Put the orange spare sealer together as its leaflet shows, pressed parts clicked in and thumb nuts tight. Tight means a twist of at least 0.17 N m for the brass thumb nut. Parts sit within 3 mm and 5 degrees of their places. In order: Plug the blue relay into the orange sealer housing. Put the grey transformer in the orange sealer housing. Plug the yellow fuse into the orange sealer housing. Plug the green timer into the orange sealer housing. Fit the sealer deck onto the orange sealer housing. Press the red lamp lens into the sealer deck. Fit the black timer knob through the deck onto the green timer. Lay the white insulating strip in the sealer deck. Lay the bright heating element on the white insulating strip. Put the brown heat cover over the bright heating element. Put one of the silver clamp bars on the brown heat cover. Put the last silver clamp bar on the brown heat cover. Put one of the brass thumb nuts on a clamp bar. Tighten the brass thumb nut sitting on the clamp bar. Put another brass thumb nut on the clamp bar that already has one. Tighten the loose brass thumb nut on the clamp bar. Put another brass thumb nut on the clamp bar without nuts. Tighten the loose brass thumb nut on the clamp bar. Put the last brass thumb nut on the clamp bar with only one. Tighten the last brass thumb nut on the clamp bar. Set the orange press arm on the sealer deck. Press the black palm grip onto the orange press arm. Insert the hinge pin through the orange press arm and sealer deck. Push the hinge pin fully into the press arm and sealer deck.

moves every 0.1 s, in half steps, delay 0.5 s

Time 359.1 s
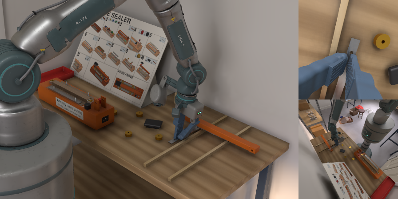C528 R527718600492599509430488570004e490572569

R450502450
R450502450
R450502450
R450502450
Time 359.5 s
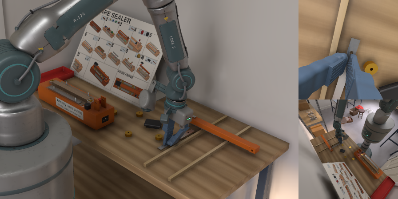C528 R519718592492599509430488570004e489568566

R450502450
R450502450
R449502452
R450502453
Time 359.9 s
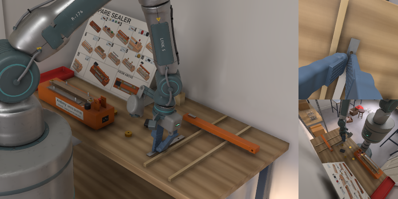C528 R509718581492599509430488570004e488564562

R455502456
R459502461
R467502467
R475502477
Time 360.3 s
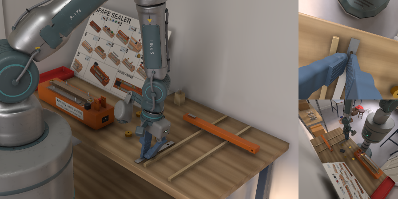C528 R500718571492599509430488570004e488561557

R485502489
R490502495
hold
hold
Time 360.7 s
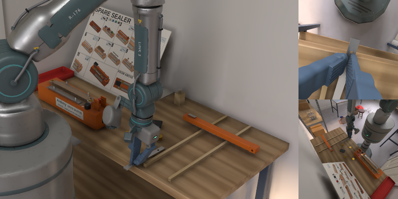C528 R493718564492599509430488570004e488560554

R494498500
R494494500501500502505
R490492501504500505500
R486492499508500506512
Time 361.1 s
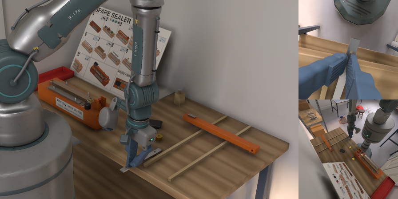C528 R491718562492599509430488570004e488560553

R479494497512500511500
R476496496514500514506
R476500495514500515500
R480506497511500512500
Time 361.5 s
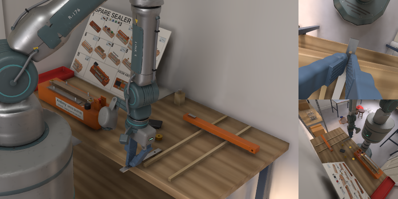C528 R491718562491599509430487570004e488559553

R487512499
R493516500
R496512501
R497508499
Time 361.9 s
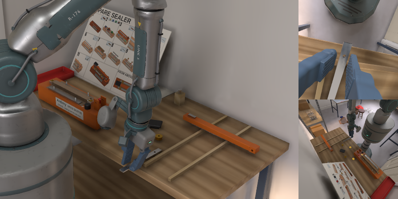C528 R487717561481597518432474568022e491560547

R497504499
hold
hold
hold
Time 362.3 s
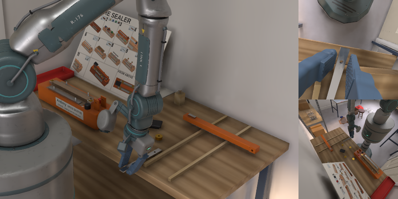C528 R485720561479595521432470567022e494563546

hold
hold
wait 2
R497500499502500499495
R499500498502500499490
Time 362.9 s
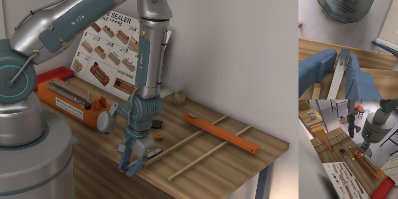C528 R485721561479596521432470567022e494564547

hold
hold
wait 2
R497498499500500500495
hold
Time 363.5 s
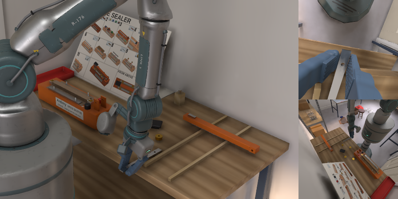C528 R486721561479595521432470567016e495564546

hold
hold
R497490499
R497484499
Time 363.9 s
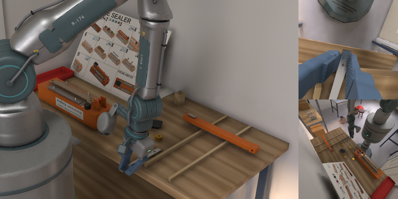C528 R486721561479595521432470567015e495564546

R497476499
R496472501
R498474501
R498480501
hold
